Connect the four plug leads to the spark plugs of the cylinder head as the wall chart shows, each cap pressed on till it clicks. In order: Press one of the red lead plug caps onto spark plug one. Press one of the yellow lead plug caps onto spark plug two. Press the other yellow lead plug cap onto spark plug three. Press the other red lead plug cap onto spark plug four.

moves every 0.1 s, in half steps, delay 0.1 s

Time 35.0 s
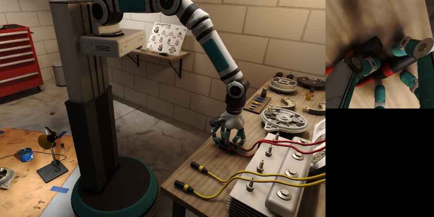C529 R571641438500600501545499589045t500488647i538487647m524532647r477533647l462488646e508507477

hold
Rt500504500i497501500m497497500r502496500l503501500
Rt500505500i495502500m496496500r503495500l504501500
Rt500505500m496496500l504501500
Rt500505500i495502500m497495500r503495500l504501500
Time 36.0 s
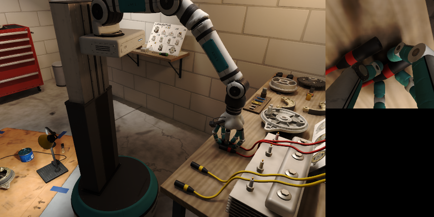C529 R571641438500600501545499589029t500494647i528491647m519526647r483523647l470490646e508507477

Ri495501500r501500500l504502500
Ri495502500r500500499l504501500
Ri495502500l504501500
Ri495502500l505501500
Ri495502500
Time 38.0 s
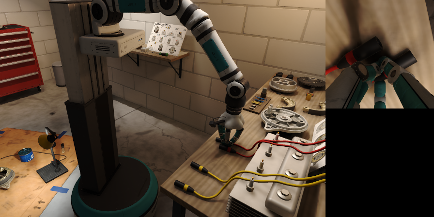C529 R571641438500600501545500589022t500497645i509497651m515524645r486522645l491499649e508507477

Rt500527477m479467474l540511458
Rt500526478m480467475r521468473
R498482500499502498500
R500448500495502495500m481467475
R500418498491500486500
R503402497485500476500i452515453
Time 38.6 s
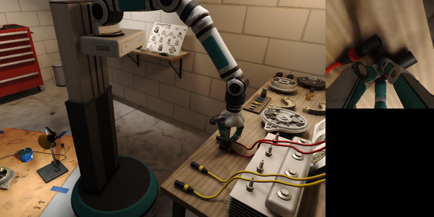C529 R572634438503600498546500589021t500498644i509497651m514524645r486521645l491499648e506496478

R503400495482502471500m480467475r522468473
R508408492481502469500
R513422489481502467500
R515432487481500467500i452516454
R518438486481500469500
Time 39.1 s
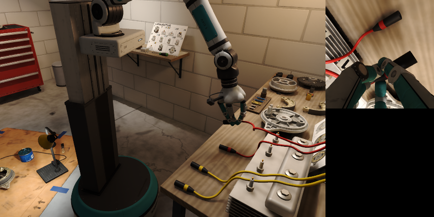C529 R575609435531593481547502588021t500498644i509497651m513525645r486521645l491499648e497473483

R520444486481502469500
R520450484479502466500
R521456480479502466500
R524464477481504467500
R527472473481506467500
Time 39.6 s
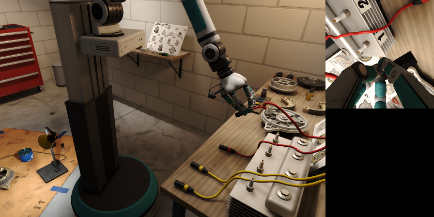C529 R582595430557574464550504587021t500498644i509497651m513525645r486521645l491499648e494468485

R529480472481506467500
R531484474481506467500
R533490475481506467500
R531498474481504467500
R531504474479504466500
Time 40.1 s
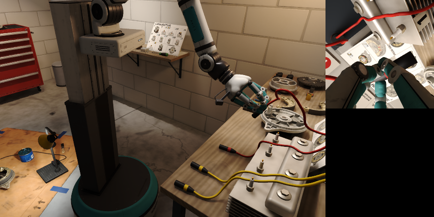C529 R591590422573546450556502583021t500498644i509497651m513525645r486521645l491499648e499478482

R529510474479506466500
R528514478479506468500m481467474
R525518479479504468500
R525520479481504469500
R523522481482504473500
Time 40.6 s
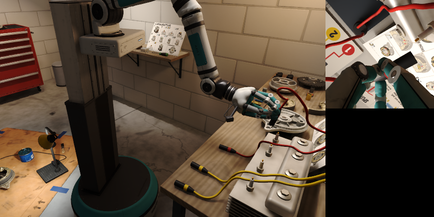C529 R600593415580512441560501580020t500498644i509497651m512525645r487521645l491499648e507500478

R515516487488502481500m484467475
R505508497494500490500
R498498500m484466475
Rl539510460
Rr521468473
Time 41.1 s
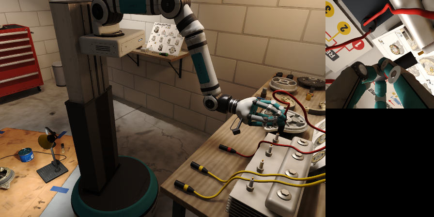C529 R603596413579498439561500579020t500498644i509497651m511525644r487521645l491499648e509510477

hold
R498500501501500502500m485466475
R496504501501500506500
R496512501501500506500
R496524501501500504500
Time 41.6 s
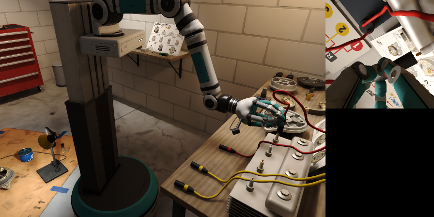C529 R603598413579501439561501579020t500498644i509497651m511525644r487521645l491499648e509510477

R496530499
R498530500
R498530501500500502500m486466475
R498530501
R495530503
